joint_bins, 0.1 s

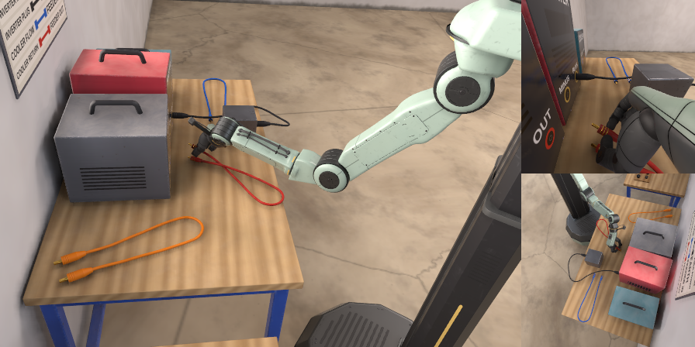R joints -7 29 70 -35 -66 96, 815 -3 835, 51 16 -85, 29 -96 -1, 3, tips 23 39 129, 24 69 131, 8 54 77, -13 52 68. Torso joints 625. Base. Camera 38 995 1725, 36 -70 -61, -85 -52 8

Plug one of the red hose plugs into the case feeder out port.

130 127 131 137 134 115 0 128 128 128 128 128 128 128 128 128 128 128 128 128 128 128 128
